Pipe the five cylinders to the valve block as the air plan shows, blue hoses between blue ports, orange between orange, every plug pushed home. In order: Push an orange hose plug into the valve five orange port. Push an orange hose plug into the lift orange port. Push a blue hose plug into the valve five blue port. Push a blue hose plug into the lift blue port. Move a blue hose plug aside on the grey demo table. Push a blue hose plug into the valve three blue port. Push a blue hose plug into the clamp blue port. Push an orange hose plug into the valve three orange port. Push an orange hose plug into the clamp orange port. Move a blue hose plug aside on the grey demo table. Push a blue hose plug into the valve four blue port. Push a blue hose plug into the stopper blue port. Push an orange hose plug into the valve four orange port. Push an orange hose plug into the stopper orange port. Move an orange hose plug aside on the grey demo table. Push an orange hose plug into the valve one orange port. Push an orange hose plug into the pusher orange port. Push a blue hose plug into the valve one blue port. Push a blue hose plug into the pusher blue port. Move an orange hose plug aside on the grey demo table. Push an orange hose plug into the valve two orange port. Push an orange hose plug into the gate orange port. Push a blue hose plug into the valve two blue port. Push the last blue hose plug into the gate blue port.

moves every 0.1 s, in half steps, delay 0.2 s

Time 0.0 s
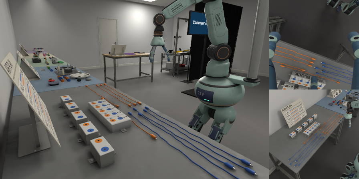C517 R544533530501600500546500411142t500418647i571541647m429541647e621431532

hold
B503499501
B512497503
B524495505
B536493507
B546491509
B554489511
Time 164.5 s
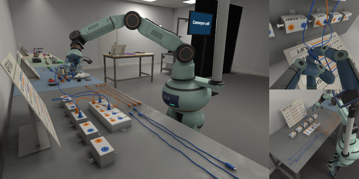C517 R422548461509567427512426434018t500529602i512500643m490496641e501474510

R511590455495494493500
R513568448499492496500
R512546451500492500500
R510534458498494501500
R506516476498496501500
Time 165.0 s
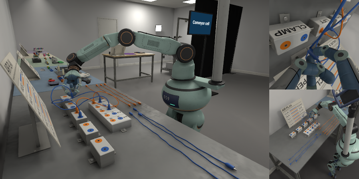C517 R424571448518558421510419443018t500529602i512500643m490496641e492498506

hold
hold
hold
R500500500
hold
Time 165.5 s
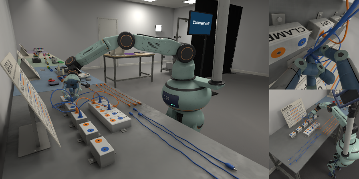C517 R425574444520558421512418444018t500529602i512500643m490496641e491502503

hold
hold
R501512497496494508500
R503522497495490515500
R503516497495492510500
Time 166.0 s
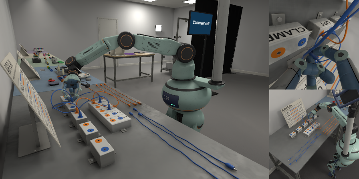C517 R425574444520558421513418444018t500529602i512500643m490496641e491502503

hold
hold
hold
R500502500
hold
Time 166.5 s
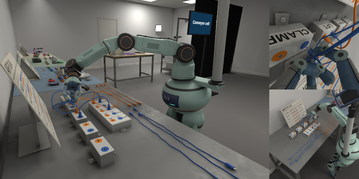C517 R426577444520557420521418447018t500529602i512500643m490496641e491504503

R500502500
R500506500
R500512500
R500514500
R500510500
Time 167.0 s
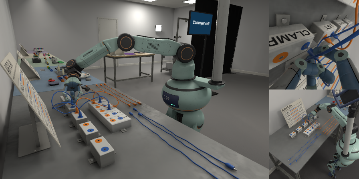C517 R426578444520557420521418447018t500529602i512500643m490496641e491504503

hold
hold
R500510500
R500514500
R500516500
